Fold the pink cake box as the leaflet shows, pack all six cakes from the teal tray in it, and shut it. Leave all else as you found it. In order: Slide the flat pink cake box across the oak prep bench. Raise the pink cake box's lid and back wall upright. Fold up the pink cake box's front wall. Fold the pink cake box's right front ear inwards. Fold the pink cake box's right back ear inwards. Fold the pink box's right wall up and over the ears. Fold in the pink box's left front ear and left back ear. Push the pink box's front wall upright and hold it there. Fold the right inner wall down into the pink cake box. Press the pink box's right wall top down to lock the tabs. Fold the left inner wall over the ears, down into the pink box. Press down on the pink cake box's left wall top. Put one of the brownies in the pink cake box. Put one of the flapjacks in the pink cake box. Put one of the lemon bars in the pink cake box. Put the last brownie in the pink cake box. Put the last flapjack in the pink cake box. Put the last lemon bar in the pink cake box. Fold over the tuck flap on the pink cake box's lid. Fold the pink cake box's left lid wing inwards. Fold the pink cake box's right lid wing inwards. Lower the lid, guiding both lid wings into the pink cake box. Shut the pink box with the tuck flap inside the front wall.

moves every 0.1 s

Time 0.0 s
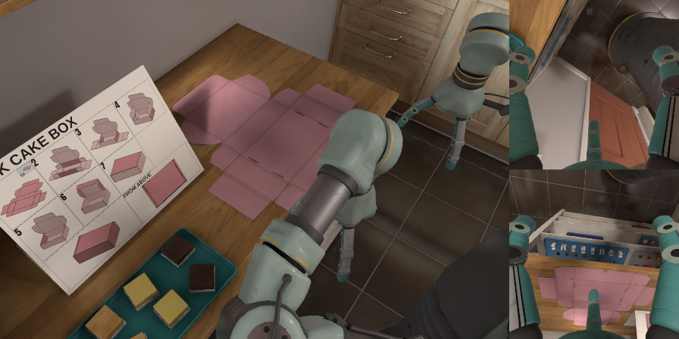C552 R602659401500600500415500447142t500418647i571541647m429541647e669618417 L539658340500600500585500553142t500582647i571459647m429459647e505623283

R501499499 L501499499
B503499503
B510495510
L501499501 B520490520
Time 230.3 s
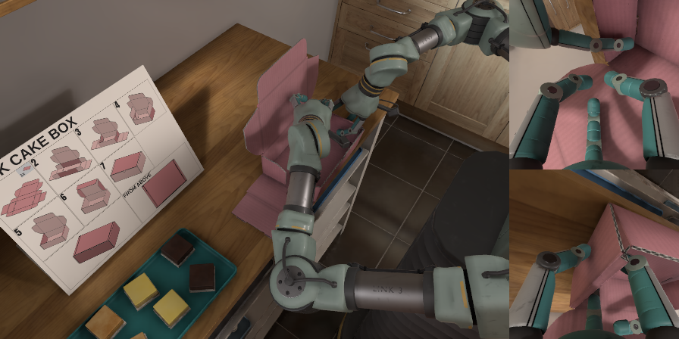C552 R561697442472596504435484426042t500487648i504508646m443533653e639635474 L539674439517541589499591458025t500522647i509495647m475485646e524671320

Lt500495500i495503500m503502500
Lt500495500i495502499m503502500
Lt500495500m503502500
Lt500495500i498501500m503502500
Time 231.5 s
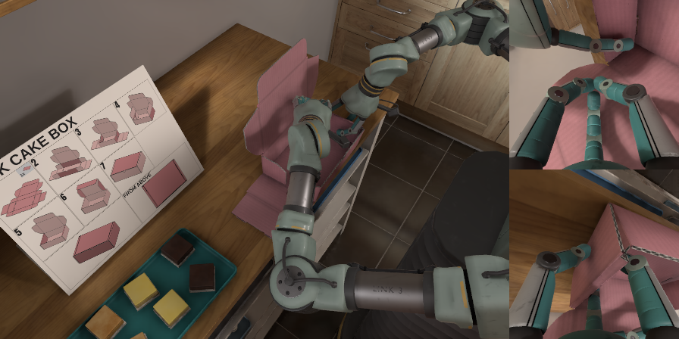C552 R561697442472596504435484426043t500487648i504508646m442533653e639635474 L539674439517541589499591458005t500508647i504495648m485491647e524671320

Rm506496501 Lt500496499m505503500
Rm510494502
Lm504502500
Rm505497500 Lt500497499m505503500
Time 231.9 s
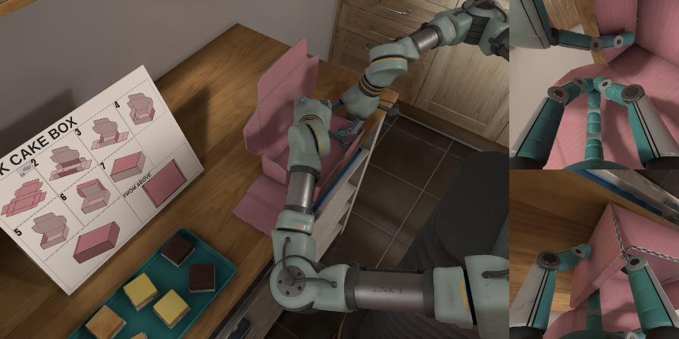C552 R561697442472596504435484426036t500487648i504508646m450528654e639635474 L539674439517541589499591458001t500507648i504495648m490494647e524671320

Rm504498500
Lm505503500
Lt500495498i496505497m504503498
Lt500489494i488509492m512507492
Lt500484491i483512487m517510488
Lt500477485i474517478m526514479
Lt500474482i470519472m529516474
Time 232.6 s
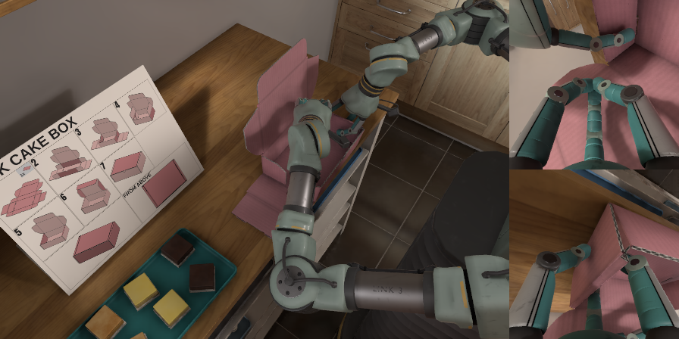C552 R561697442472596504435484426034t500487648i504508646m453527654e639635474 L539674439517541589499591458000t500505647i503495647m493497646e524671320

Lm529516475
L501499500
L505500510500502500500e508509514
L510502522500504500500e515515528
L514504530500505500500e520517536
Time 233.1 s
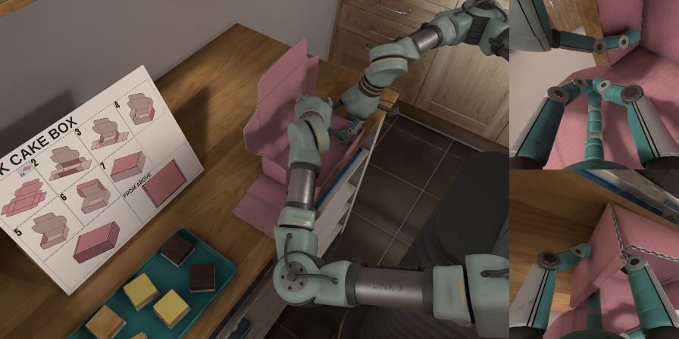C552 R561697442472596504435484426034t500487648i504508646m453527654e639635474 L541675443520541589498591458000t500505647i503495647m493497646e526673323

L514506531500505500500
L512505528500505500500
L510505525501505500500
L509505522501504501500
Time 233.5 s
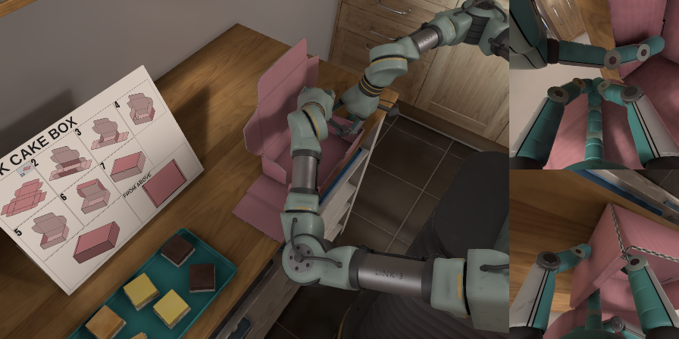C552 R561697442472596504435484426034t500487648i504508646m453527654e638635474 L545677452525541588496591459000t500505647i503495647m493497646e531675333

L508506519500503501500
L506506515500502500500
L505506511
L503506507
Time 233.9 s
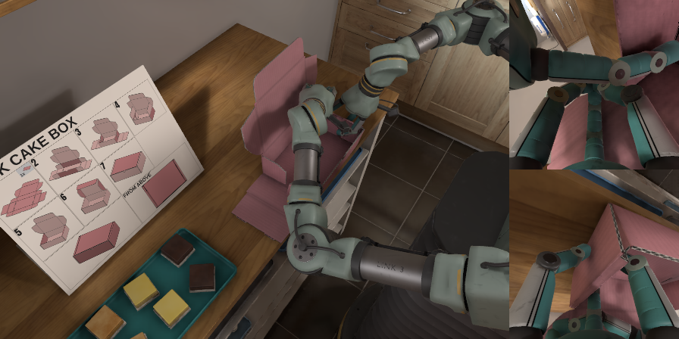C552 R561697442472596504435484426034t500487648i504508646m453527654e639635474 L546679457527541587495591459000t500505647i503495647m493497646e533675339

L502506504
L501504502
hold
hold
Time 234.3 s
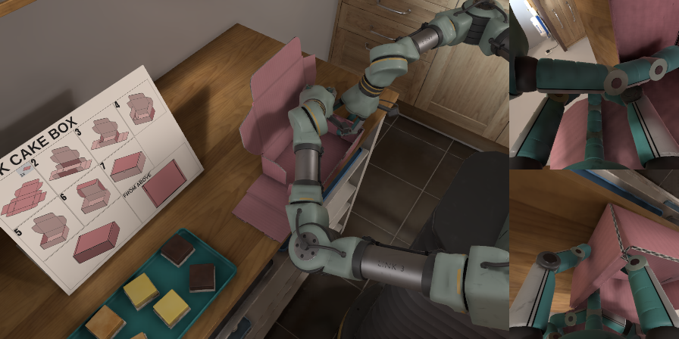C552 R561697442472596504435484426034t500487648i504508646m453527654e639635474 L547681458526541587495591459000t500505647i503495647m493497646e534676340

hold
L501502499
L501504499
L501505499
L501505499
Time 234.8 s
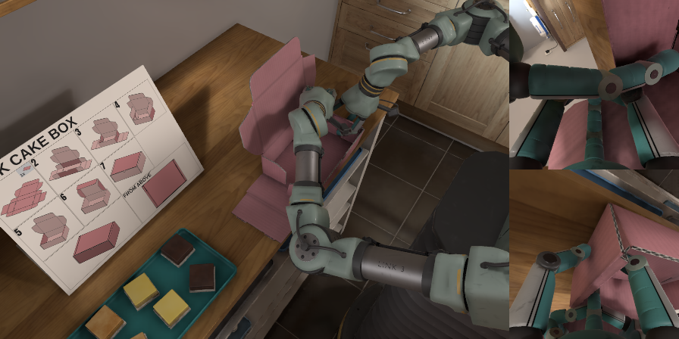C552 R561697442472596504435484426034t500487648i504508646m453527654e639635474 L547682458526541587495591459000t500505647i503495647m493497646e535677339

L500505499
L500505498
L499507498
L499508498
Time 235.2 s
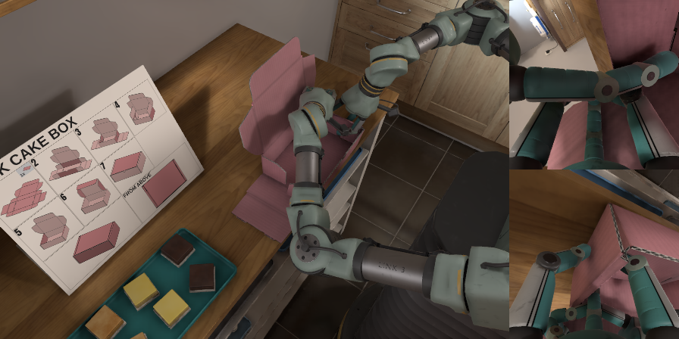C552 R561697442472596504435484426034t500487648i504508646m453527654e638635474 L547683458526541587494591459000t500503646i503494647m493496646e535677339

hold
Lt500477484
hold
hold
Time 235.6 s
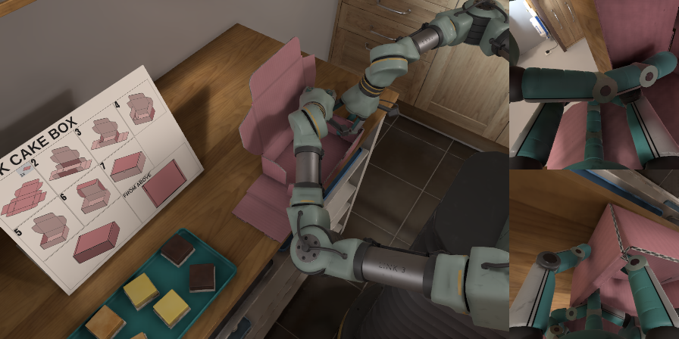C552 R561697442472596504435484426034t500487648i504508646m453527654e638635474 L547683458526541587494591459000t500503646i503493647m493495646e535677339

hold
L499509499
L499510498
L499512498
L499513498
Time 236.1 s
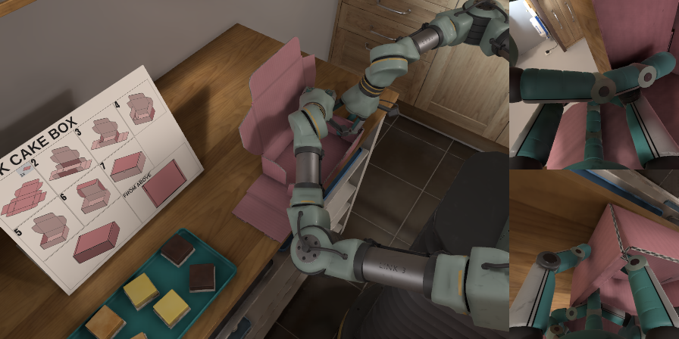C552 R561697442472596504435484426034t500487648i504508646m453527654e638635474 L547683458526541587494591459000t500502646i503493647m493495647e535678339

L499515498
L499516498
L499518498
L499519499t500480485
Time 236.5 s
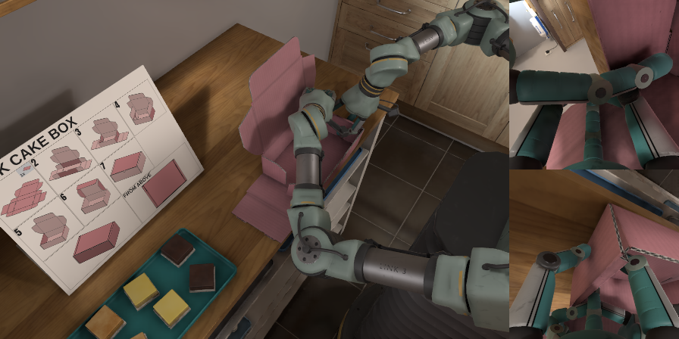C552 R561697442471596504435484426034t500487648i505508646m453527654e638635474 L547683458526541588494591459000t500500645i503491647m493493647e535678339

hold
hold
Lt500482486
hold
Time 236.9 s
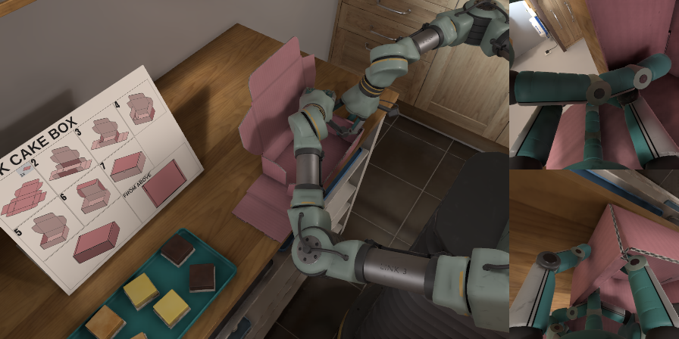C552 R561697442471596504435484426034t500487648i505508646m453527654e638635474 L547684458526541587494591459000t500499644i503490647m493492647e535678339

hold
Rt500491499i500499500m503498499
Rt500492498i500499500
Rt500492498i500499500m504498499
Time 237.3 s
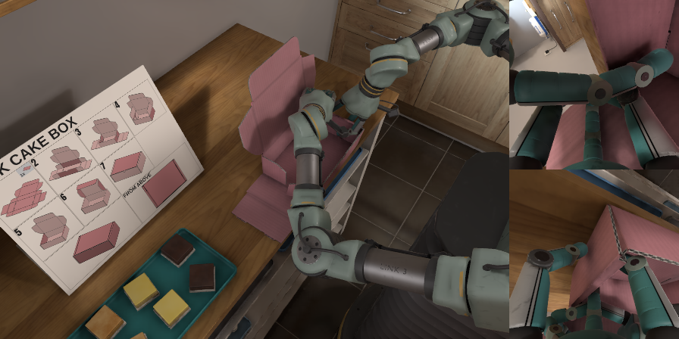C552 R561697442472596504435484426037t500481646i504508646m456525653e638635474 L547684458526541587494591459000t500499644i503490647m493492647e535678339

Rt500494500i500499500m504498499
Rt500499501m505497499
Ri500499500m505497499
Rt500502501m505497498
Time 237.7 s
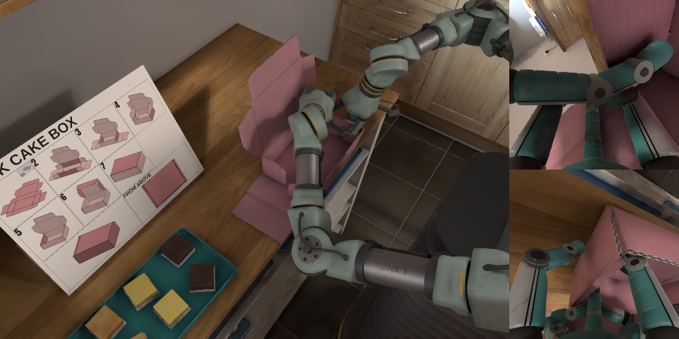C552 R561697442472596504435484426034t500478647i504509646m462522652e638635474 L547684458526541587494591459000t500499644i503490647m493492647e535678339

Rt500502501m504498498
Rm504498498
Rm504497498
Rm505497498
Rm505497498
Rm504498498
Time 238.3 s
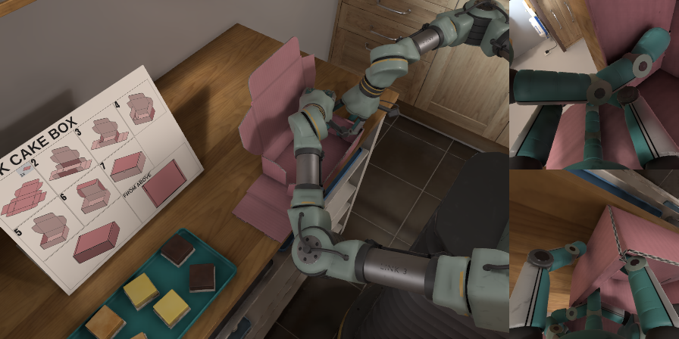C552 R561697442472596504435484426027t500480648i505509646m469518649e638635474 L547684458526541587494591459000t500499644i503490647m493492647e535678339

Rm503498498
hold
hold
R499500501
hold
hold
R499500501
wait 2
R500500501
R501500502
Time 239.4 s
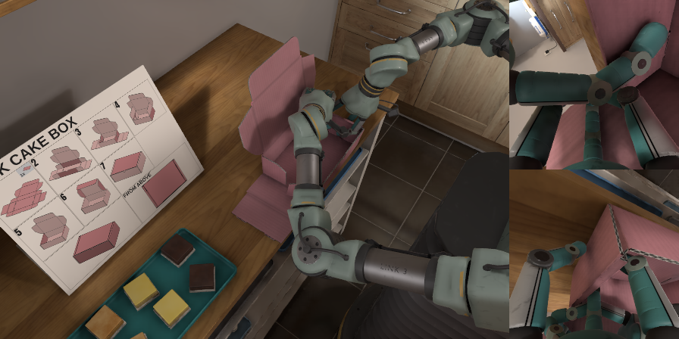C552 R561697442472596504435484426025t500480648i505509646m473516647e638635474 L547684458526541587494591459000t500499644i503490647m493492647e535678339

R501500503
R502500503
L500519499
R501500502m499500500 L500521499
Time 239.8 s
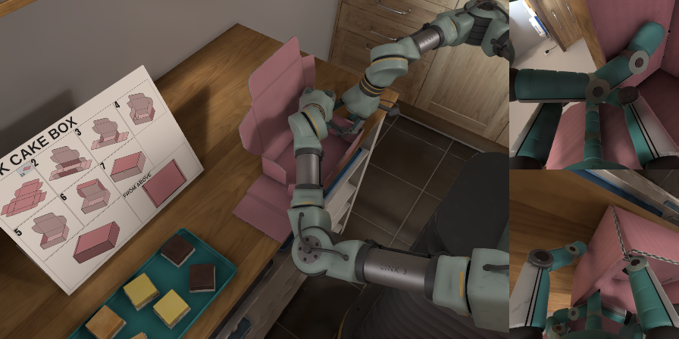C552 R561697443472596504435484426026t500480648i505510647m473516647e639635474 L547684458526541587494591459000t500499644i503490647m493492647e535678339

L500523499
Rm499499499 L500525499i472525473
L499526499t500483487i472525473m529520475
L499527499t500484488i473525474m528520476
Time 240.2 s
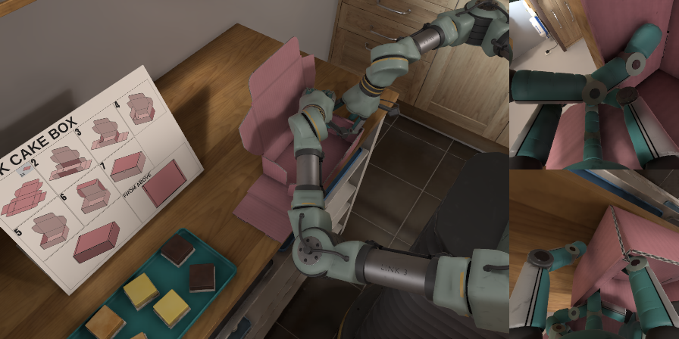C552 R561697443472596504435484426027t500480648i505511647m472517646e639635474 L547684458526541588494591460001t500497644i503489647m493491647e535678339

Rm500498499 L499527499t500486489i474525475m527520477
Lt500487490i475525477m526520479
Lt500489491i476525478m525520480
hold
Li477524479m524520481
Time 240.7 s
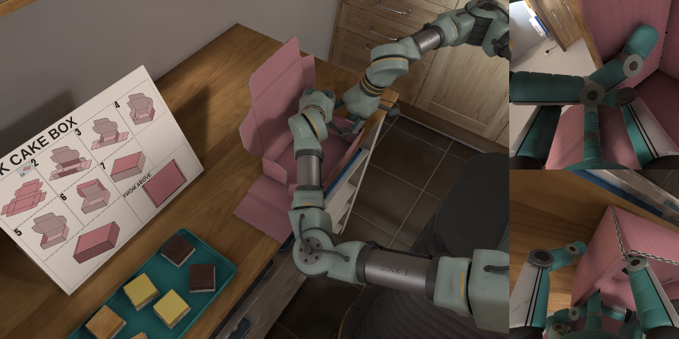C552 R561697443472596504435484426027t500480648i505511647m472516646e639636474 L547685458526541588493591460004t500496643i503488648m493490647e535679339

hold
hold
R499500500
hold
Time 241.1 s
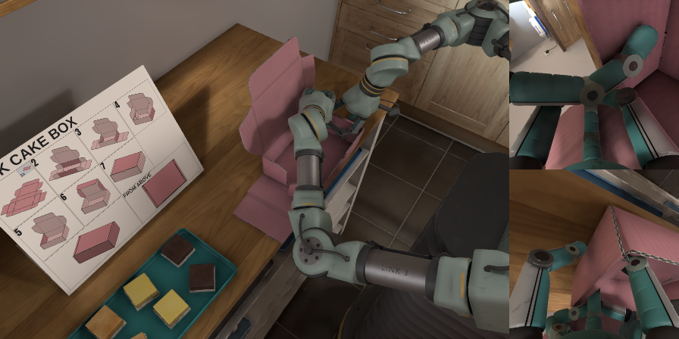C552 R561697442472596504435484426026t500480648i505510647m472516646e639636474 L547685458526541588493591460004t500496643i503487648m493490647e535679339

R499501499
R499501499m501500502 L500523500
L501519500
L501514501
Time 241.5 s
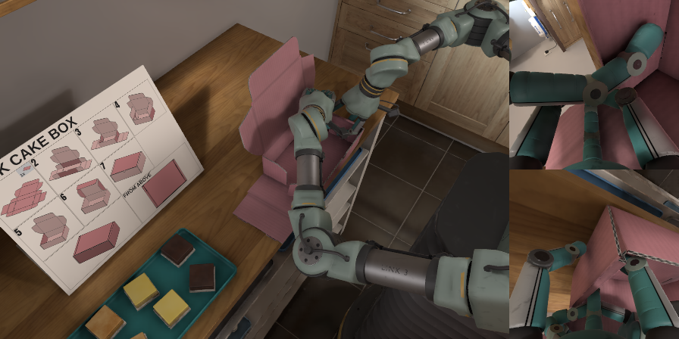C552 R561697442472596504435484426025t500480648i505509646m472516647e638636474 L547685458526541588494591459004t500496643i503487648m493490647e535678339

Rm501500500 L502510501
L502506501i476525478m525520480
R500499500m500500499 L502503501t500487489i475525476m527520478
L503500500t500484488i473525475m528520477
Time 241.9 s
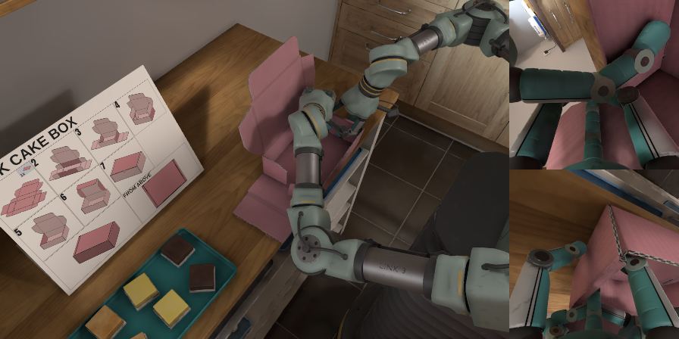C552 R561698442472596504435484426025t500480648i505508646m473516647e638636474 L547684458526542587494591458000t500500645i503490647m493493647e535678339

L503497499t500482486i472524473m529520475
L503494499t500480485i471524472m529519474
L503491498
L502488497i472523473
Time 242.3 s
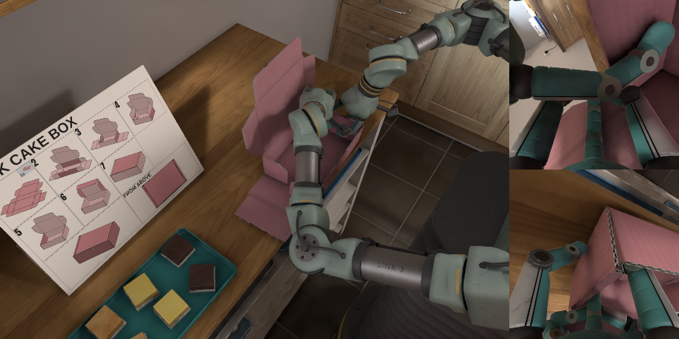C552 R561698442472596504435484426025t500480648i505508646m473516647e639635474 L547683458526542587495591458000t500502646i502493647m492496646e535677339

L501486494t500480486i474521476m527516478
Rt500501499 L500487494t500479485i473521475m528516477
L500491495t500478484i472522473m530517475
hold
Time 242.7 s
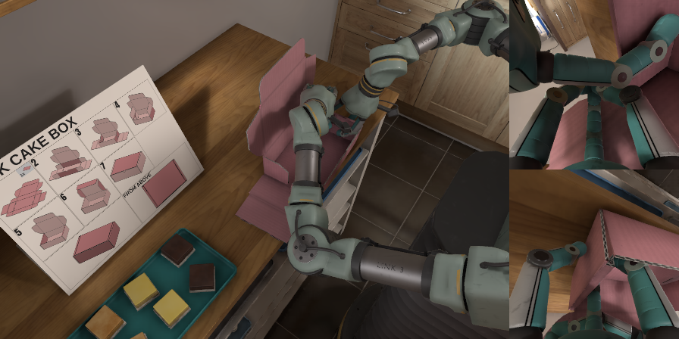C552 R561698442472596504435484426024t500481647i505508646m473516647e639635474 L547679457527541587495591459000t500503646i502493647m492496646e534676339

hold
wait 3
R501498497
hold
R501498497
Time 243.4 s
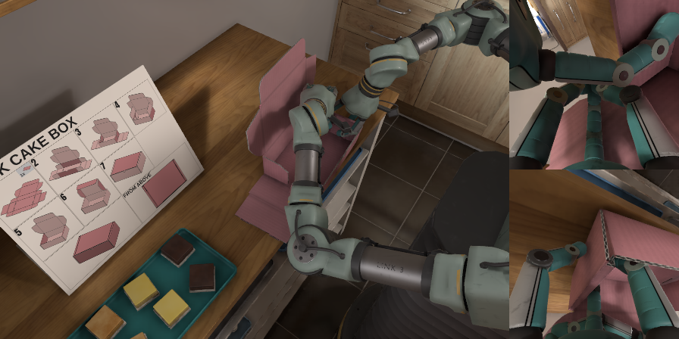C552 R561698442472596504435484426024t500481647i505508646m473516647e639635474 L547679457527541587495591459000t500503646i502493647m492496646e533676338

hold
hold
L499497490
L497496481
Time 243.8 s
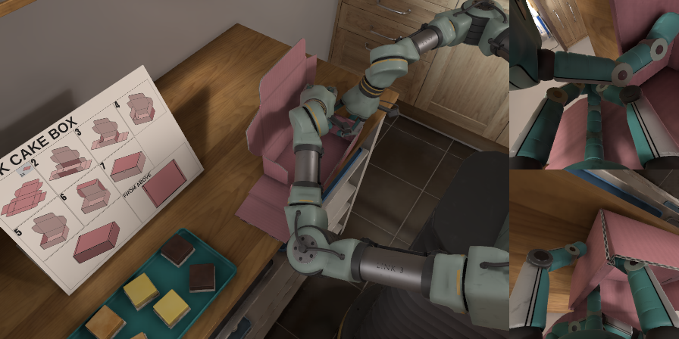C552 R561698442472596504435484426024t500481647i505508646m473516647e639635474 L547679456527541587495591459000t500503646i502493647m492496646e533676338

L494495473500500496500
R500498498 L493495470499500492500
R499497498 L493495468498500486500
R497496499 L493495467498500482500
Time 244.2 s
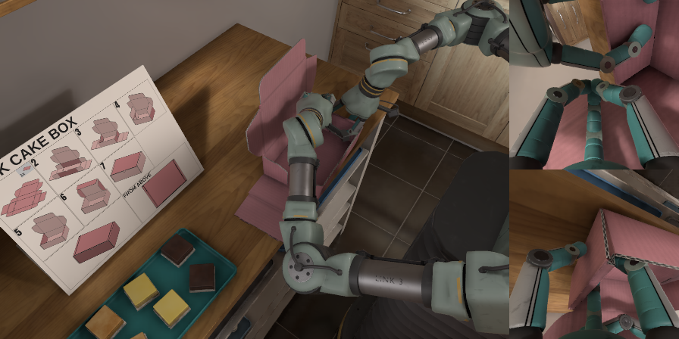C552 R561697442472596504435484426024t500481647i505508646m473516647e638635474 L545678447530539587504590458000t500503646i502493647m492496646e531678330

R497492499 L493496466498501479500
R499487499 L492496464498501478500
R500479499 L490496463498500478500
R500471500e499479499 L489496463497500477500
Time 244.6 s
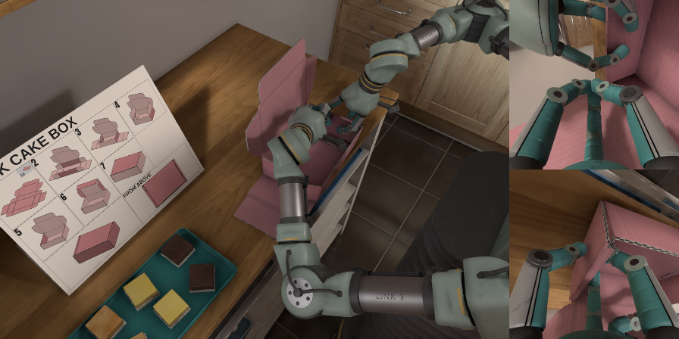C552 R560693442472596504435484426024t500481647i505508646m473516647e638633474 L542677435539533586525586456000t500503646i502493647m492496646e530682321

R501462500 L488497463497500477500e500509472
R502459500 L487499465498501479500
R502467500 L490499475499501485500
Rt500501500 L494499486
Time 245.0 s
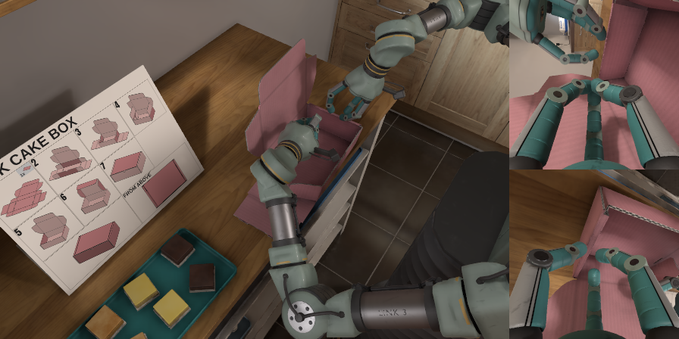C552 R560682442472596504435484426024t500481647i505508646m473516647e639625474 L538676425546525585543578454000t500503646i502493647m492496646e531685312

hold
Rt500501500 L500499498500500499500
Rt500501500 L501499499
hold
